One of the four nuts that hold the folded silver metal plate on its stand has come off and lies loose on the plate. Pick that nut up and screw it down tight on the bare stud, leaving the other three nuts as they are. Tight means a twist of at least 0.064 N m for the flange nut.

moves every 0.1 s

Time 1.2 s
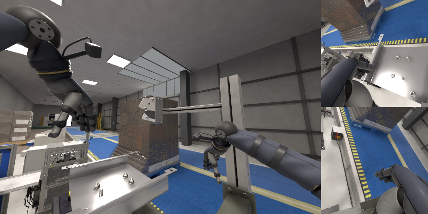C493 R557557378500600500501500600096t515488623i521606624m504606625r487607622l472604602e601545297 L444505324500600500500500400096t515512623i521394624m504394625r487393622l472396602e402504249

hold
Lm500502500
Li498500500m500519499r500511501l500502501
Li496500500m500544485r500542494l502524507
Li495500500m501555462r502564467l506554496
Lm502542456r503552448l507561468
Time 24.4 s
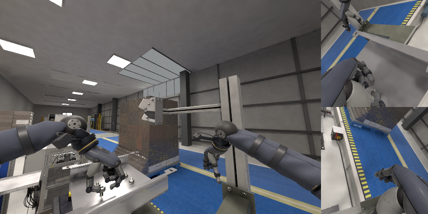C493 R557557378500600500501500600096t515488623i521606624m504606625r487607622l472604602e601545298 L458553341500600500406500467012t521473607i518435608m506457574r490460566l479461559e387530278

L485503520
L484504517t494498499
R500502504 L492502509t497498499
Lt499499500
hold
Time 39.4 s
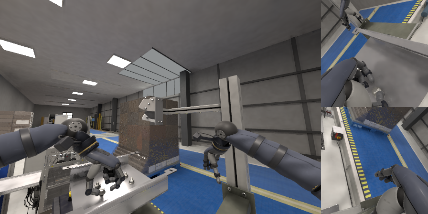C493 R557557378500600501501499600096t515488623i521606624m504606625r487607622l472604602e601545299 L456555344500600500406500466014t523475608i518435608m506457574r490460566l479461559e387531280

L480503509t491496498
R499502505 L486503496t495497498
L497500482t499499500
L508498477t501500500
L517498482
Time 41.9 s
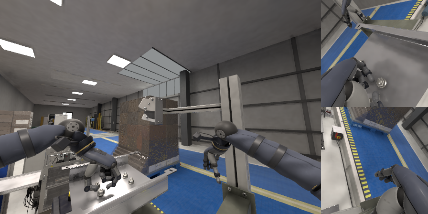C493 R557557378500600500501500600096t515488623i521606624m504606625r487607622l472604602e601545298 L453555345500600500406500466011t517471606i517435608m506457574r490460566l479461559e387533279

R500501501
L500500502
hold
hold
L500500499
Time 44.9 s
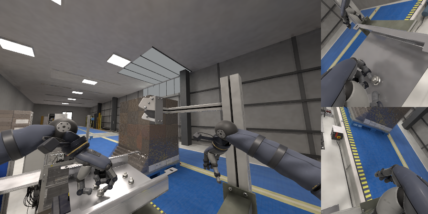C493 R557557378500600500501500600096t515488623i521606624m504606625r487607622l472604602e601545296 L452555339501600500406501466014t517471606i516428610m506457574r490460566l479461559e383534274

L518499482
L517499498i501507498
L512500514i500502499
R500501503 L500502523
L489503522i500499500
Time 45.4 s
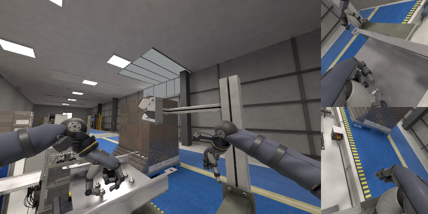C493 R557557378500600500501500600096t515488623i521606624m504606625r487607622l472604602e601545298 L457555342500600500406500467013t524474607i518435607m506457574r490460566l479461559e387532279

R500502503 L482504514
L483504501t495497499
L491501485t499499500
L502498476
L513498480i500501500
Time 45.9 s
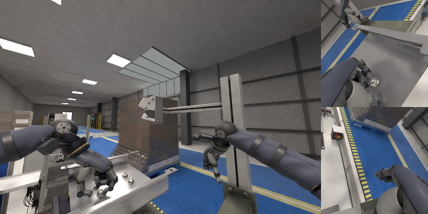C493 R557557378500600500501500600096t515488623i521606624m504606625r487607622l472604602e601545296 L453556338500600500406500466013t517471606i517430609m506457574r490460566l479461559e383533274

L518500489t500501500
R500498498 L514500506i501504499
L507501519i500501500
L496502522
R500502503 L486502519
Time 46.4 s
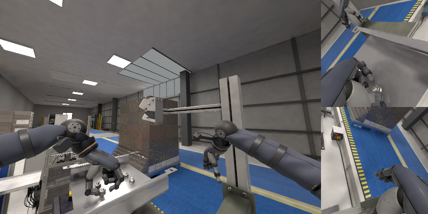C493 R557556378500600501501499600096t515488623i521606624m504606625r487607622l472604602e601545298 L456556343500600500406500466014t522474607i517435608m506457574r490460566l479461559e387532279

L484503509t494496499
L487502493
L497500480t500499500
L507498475e492503491
L516499483t501501500
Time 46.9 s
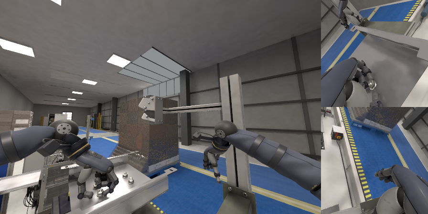C493 R557557378500600500501500600096t515488623i521606624m504606625r487607622l472604602e601545297 L454556337500600500406500466011t517471606i517432609m506457574r490460566l479461559e383533274

L518500497
R500500500 L512500513
L503500523
L490500521
L481502518t494497499
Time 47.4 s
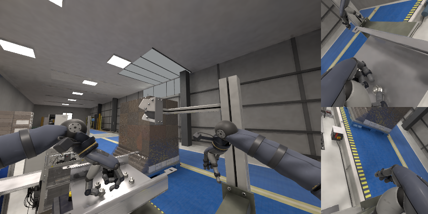C493 R557557378500600501501499600096t515488623i521606624m504606625r487607622l472604602e601545299 L455556344500600501406500466014t521474608i517434608m506457574r490460566l479461559e387532280

R499502505 L486503514t493496498
hold
hold
hold
hold
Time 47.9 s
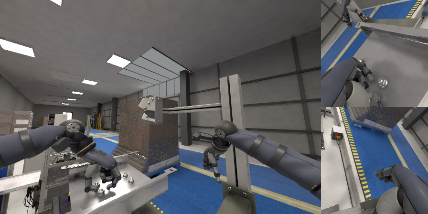C493 R557557378500600500501500600096t515488623i521606624m504606625r487607622l472604602e601545298 L453556346500600500406500467011t517471606i517435608m506457574r490460566l479461559e387533279

hold
hold
L499500500
R500500500
L500499498
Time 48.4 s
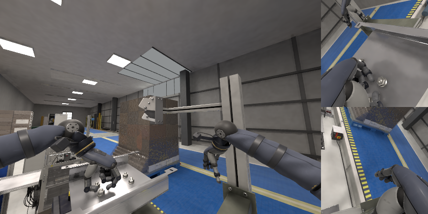C493 R557557378500600500501500600096t515488623i521606624m504606625r487607622l472604602e601545297 L453556345500600500406500466011t517471606i517435608m506457574r490460566l479461559e387533279

hold
hold
L495501493
L492502485
L499500480
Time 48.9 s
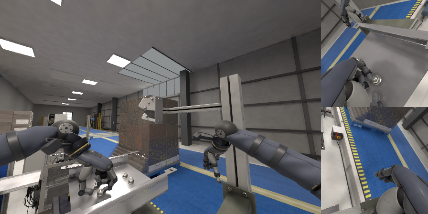C493 R557557378500600500501500600096t515488623i521606624m504606625r487607622l472604602e601545297 L451556341501600501406501466013t517471606i517431609m506457574r490460566l479461559e384534275

L509499480
L516500486
L518500498i501505498
L511500512i500502499
L501500522i500501500
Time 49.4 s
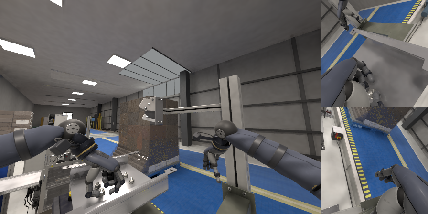C493 R557557378500600500501500600096t515488623i521606624m504606625r487607622l472604602e601545298 L458556341500600500406500467012t521473607i518435607m506457574r490460566l479461559e386532278

L490501520t499500500i500499500
L482502515
L483503504t494497498
L489501489
L500499478t500499500
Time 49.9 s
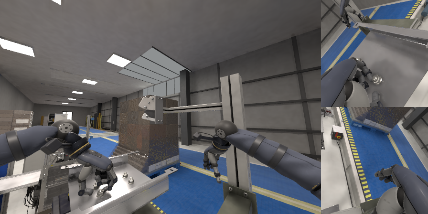C493 R557557378500600500501500600096t515488623i521606624m504606625r487607622l472604602e601545296 L451556341501600500406501466012t516471606i517432608m506457574r490460566l479461559e384533275

L511498476t501500500
L517499485i501506499
L517499500
L510501515i500501500
L501502523e508502514
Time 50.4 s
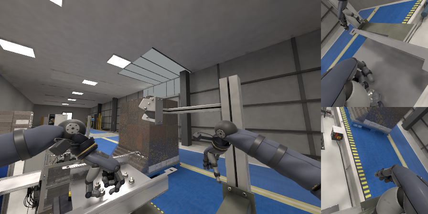C493 R557557378500600500500500600096t515488623i521606624m504606625r487607622l472604602e601545298 L458556340500600500406500467012t521473606i518435608m506457574r490460566l479461559e386531277

L490502519
L482502515t495498500
L481503504t493497499
L488502490t497499499
L499499481
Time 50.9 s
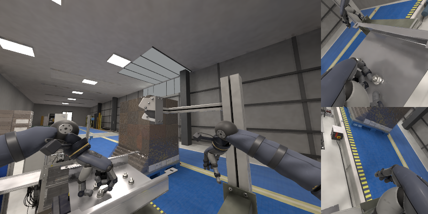C493 R557558378500600500501500600096t515488623i521606624m504606625r487607622l472604602e602545296 L451557341501600500406501466012t517471606i517431608m506457574r490460566l479461559e384534275

L510498477t499500500
L517499483t501500500i501505499
R499498496 L516499497i501505499
L509500513i500501499
L501501524i500499500
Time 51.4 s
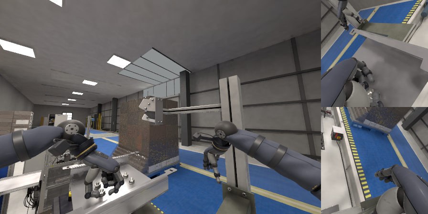C493 R557557378500600500500500600096t515488623i521606624m504606625r487607622l472604602e601545298 L458556340500600500406500467012t520472606i518435607m506457574r490460566l479461559e386532278

L491501522i500499500
L484502517t495498500
L488502511t494497499
R500501502
Lt499500500
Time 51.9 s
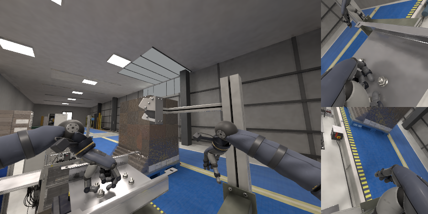C493 R557558378500600500501500600096t515488623i521606624m504606625r487607622l472604602e601545296 L453557345500600500406500467011t517471606i518434608m506457574r490460566l479461559e387533278

hold
L500499497
hold
R500500501 L497501497
L494500489
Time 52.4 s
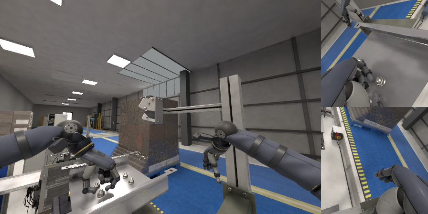C493 R557557378500600500500500600096t515488623i521606624m504606625r487607622l472604602e601545297 L452557344500600500406500466011t517472607i518434608m506457574r490460566l479461559e386533278

L496499481
L505499477
L514500481i501505499
L517500493i501506499
L514500507
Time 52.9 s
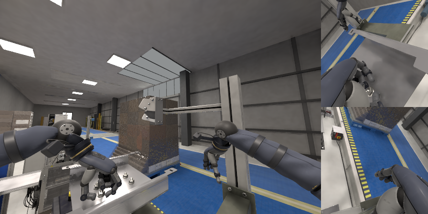C493 R557557378500600500501500600096t515488623i521606624m504606625r487607622l472604602e601545298 L457556338500600500406500466011t517472607i518435608m506457574r490460566l479461559e384533276

L506501520i500500499
L496502523i500499500
L485502518
R499502503 L481504510t494496498
L484503496t497497498
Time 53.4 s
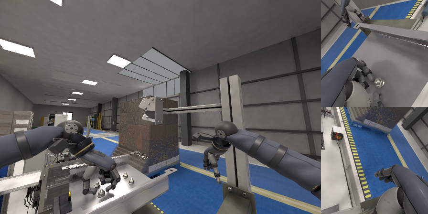C493 R557557378500600500501500600096t515488623i521606624m504606625r487607622l472604602e601545297 L452557343500600500406500466011t518472606i518434608m506457574r490460566l479461559e386533278

L494500484t499499500
L505498477e492504491
R501498496 L514499479
L518499490i501506498
L514499506
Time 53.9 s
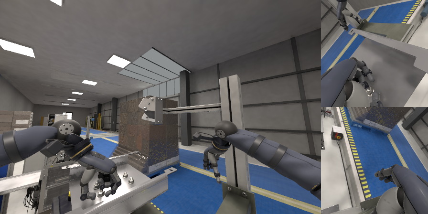C493 R557557378500600500500500600096t515488623i521606624m504606625r487607622l472604602e601545298 L457556338500600501406500466011t517471607i518434608m506457574r490460566l479461559e384533276

L506501520i500501500
L496501523
L485501519t497499499
R500501503 L482502510t494496498
L485502495
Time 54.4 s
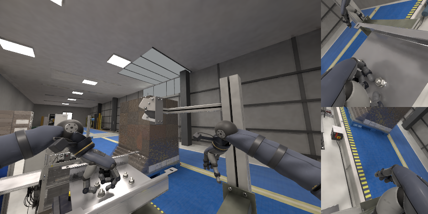C493 R557557378500600500501500600096t515488623i521606624m504606625r487607622l472604602e601545297 L452556344500600500406500466011t517472606i518435608m506457574r490460566l479461559e386533278

L494500482
L505498476
L516498478
L523498485t501500500i501505498
L524497491i501504499
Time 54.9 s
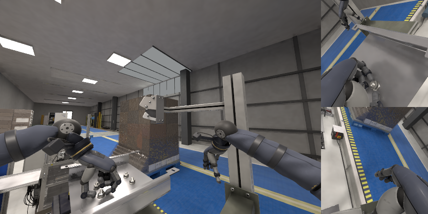C493 R557558378500600500500500600096t515488623i521606624m504606625r487607622l472604602e603545295 L457557338501600499406500466011t517471606i518435607m506457574r490460566l479461559e386532273

R507496490 L515497504
L500498514i499500500
L488502518t500496498i500499500
R498504507 L483503512i500499500
L485502495t499498499
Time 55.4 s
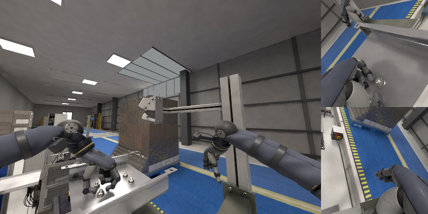C493 R557557378500600500501500600096t515488623i521606624m504606625r487607622l472604602e601545296 L452557343500600500406500466011t518471606i518435607m506457574r490460566l479461559e386533277

R500499498 L494498481t499500500
R501497494 L505497474
L515498478t500501500
L520499489i501507498
R501498497 L515498506i500503499
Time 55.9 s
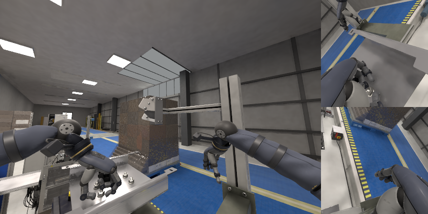C493 R557557378500600500500500600096t515488623i521606624m504606625r487607622l472604602e601545298 L457556338500600500406500466011t517472606i517435608m506457574r490460566l479461559e384532275

L505500520i500501500
L494502523
L484503518
L484504510t494498500
R498502505 L495505497t495498499e493506497
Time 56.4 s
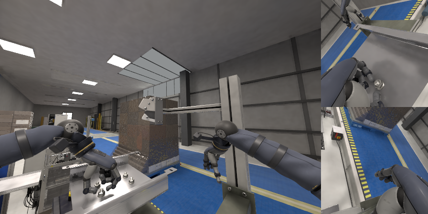C493 R557557378500600500501500600096t515488623i521606624m504606625r487607622l472604602e601545297 L453556343500600500406500466011t518472606i518435608m506457574r490460566l479461559e386532278

L503502489t499499500
hold
Li500499500
hold
L500501501
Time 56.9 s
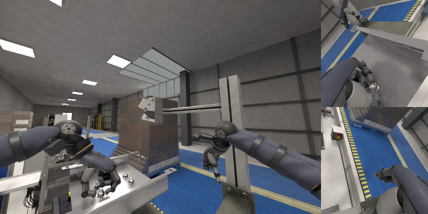C493 R557557378500600500501500600096t515488623i521606624m504606625r487607622l472604602e601545298 L454556341500600500406500466011t517471606i518434608m506457574r490460566l479461559e384534277

hold
hold
hold
hold
L502499499
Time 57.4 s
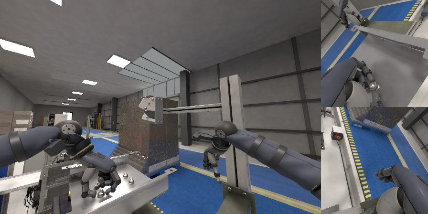C493 R557557378500600500501500600096t515488623i521606624m504606625r487607622l472604602e601545297 L454557340500600500406500466011t517471606i518434608m506457574r490460566l479461559e384534277

hold
hold
hold
hold
L500499499500503500500
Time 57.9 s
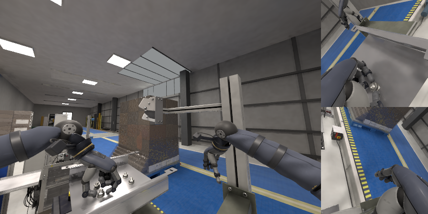C493 R557557378500600500501500600096t515488623i521606624m504606625r487607622l472604602e601545297 L455557340500600500406500467011t517471606i518434608m506457574r490460566l479461559e385533277

L500499499500505500500t500496500i500504500
L501500500500504500500t500495500i500505500
hold
L500500500t500501500i501505500
Lt500503500i500503500
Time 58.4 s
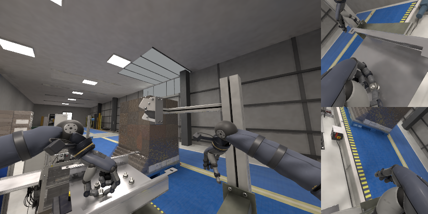C493 R557557378500600500501500600096t515488623i521606624m504606625r487607622l472604602e601545297 L455556340500600500404500472006t518469607i518439608m506457574r490460566l479461559e385534278

Lt501495496i502507496m500500499r500500499l500500499
Lt502485492i503514491m500500497r500500497l500500497
Lt502479488i504519487l501500497
Lm500500497r500500497
Lt501478488i503521487m500500497r500500497l501499498
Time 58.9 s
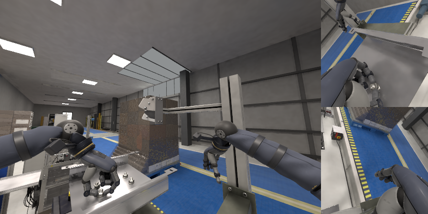C493 R557557378500600500501500600096t515488623i521606624m504606625r487607622l472604602e601545297 L455556340500600500404500471005t518468606i519440608m506456570r490460562l479461556e385534278

Li504521486m500500497l500500498
Lm500500497r500500497l500500498
R500500500 Lm500500497r500500497l500500498
L500501500500501500500
L500501500500506500500m500500497r500499498l500499498
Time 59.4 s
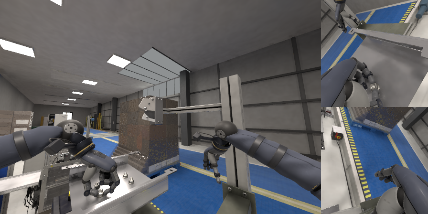C493 R557557378500600500501500600096t515488623i521606624m504606625r487607622l472604602e601545297 L455556340500600500404500473005t518468607i518440608m506456566r491460558l479460553e385534278

L500501500500512500500
L500500500500515500500
L500500500500514500500m500499498r499499499l500499499
L500500499500497500500
hold
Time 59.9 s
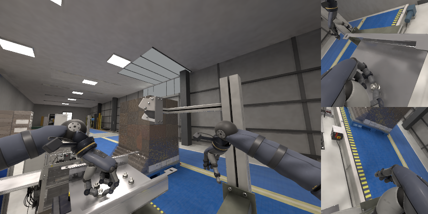C493 R557557378500600500501500600096t515488623i521606624m504606625r487607622l472604602e601545297 L455556340500600500401500483005t519468607i518440609m506455563r490458557l478459551e387534280

Lr500499499
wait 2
Lt501483491i504517489
Lt500494497i501506497
Lt500501500i500499500
Lt500503500i500498500
Lt500504502i500496500
Lt500505501i500496500
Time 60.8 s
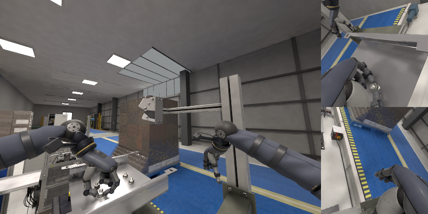C493 R557557378500600500501500600096t515488623i521606624m504606625r487607622l472604602e601545297 L455556340500600500401500483009t519470607i518437609m506455563r490458556l478458551e387534280

Lt499507499i499491499m500501505r500501504l500500503
Lt498505498i499493499m500502507l500501503
Lt498503499m500501509r500502507l501502506
Lm500500506r500501505
L500499500m500499504r500501505l500500503
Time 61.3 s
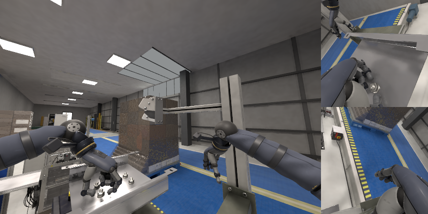C493 R557557378500600500501500600096t515488623i521606624m504606625r487607622l472604602e601545297 L455556340500600500401500483019t517477606i517429608m506457572r490460563l479460557e387534280

L500497500m500499502r500500502l500500502
L500493500m500500502r500500502
L500487499
L499482499t499504500i499496500l500501501
L498476500t498510503i498491503
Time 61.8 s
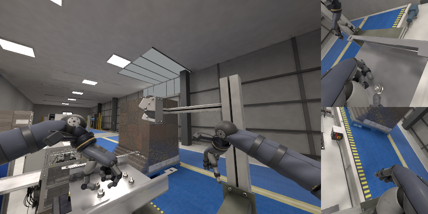C493 R557557378500600500501500600096t515488623i521606624m504606625r487607622l472604602e601545297 L455551340500600500401500483020t517478607i517428608m506457574r490460566l479461559e388532280

L497471500
L495467499
L493465499
L491467498
L490472496
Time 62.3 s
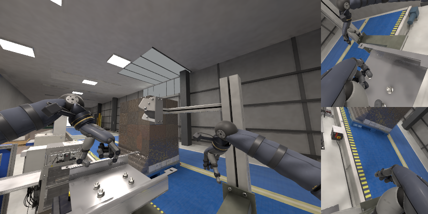C493 R557557378500600500501500600096t515488623i521606624m504606625r487607622l472604602e601545297 L451533340501600500401501483033t515487610i515420611m506457574r490460566l478461559e394525280

L490478497
L491484498
L495492499
hold
hold
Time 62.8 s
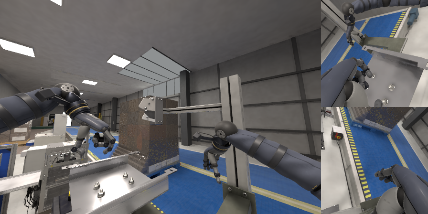C493 R557557378500600500501500600096t515488623i521606624m504606625r487607622l472604602e601545297 L448526339500600500401500483033t515487610i515420611m506457574r490460566l478461559e397522280

hold
hold
L500500500
L499500501
hold
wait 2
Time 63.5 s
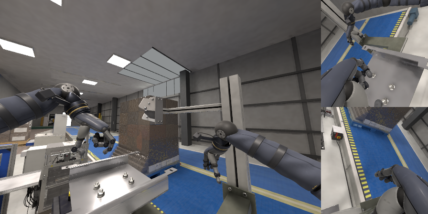C493 R557557378500600500501500600096t515488623i521606624m504606625r487607622l472604602e601545297 L447526339500600500401500483033t515487610i515420611m506457574r490460566l478461559e397522280

hold
hold
hold
hold
hold
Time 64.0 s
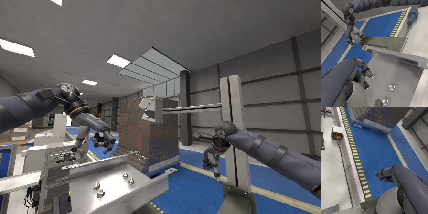C493 R557557378500600500501500600096t515488623i521606624m504606625r487607622l472604602e601545297 L448526339500600500401500483033t515487610i515420611m506457574r490460566l478461559e397522280

hold
hold
hold
hold
hold
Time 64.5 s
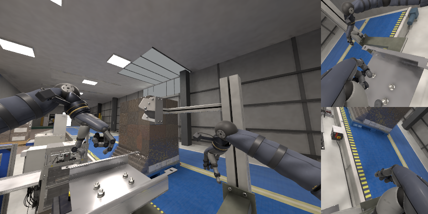C493 R557557378500600500501500600096t515488623i521606624m504606625r487607622l472604602e601545297 L448526339500600500401500483033t515487610i515420611m506457574r490460566l478461559e397522280

done
